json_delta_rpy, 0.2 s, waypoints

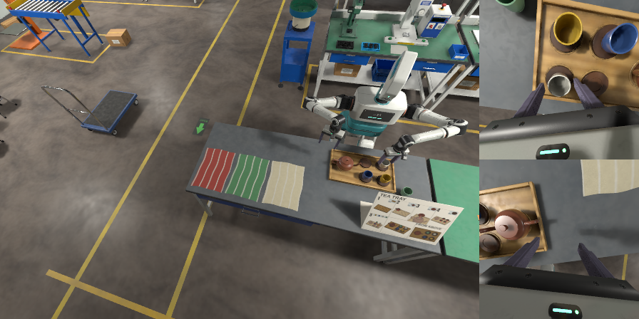R 428 -305 968, 0 0 -100, -29 -96 0, 100. L 425 119 877, 0 1 -100, 30 -95 -1, 76. Base. Camera 1430 -566 2284, -48 -21 -85, -28 96 -8

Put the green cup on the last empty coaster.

{"right": {"position": {"x": -0.2, "y": 0.2, "z": -0.1}}, "left": {"position": {"x": 2.8, "y": -0.4, "z": 22.0}}}
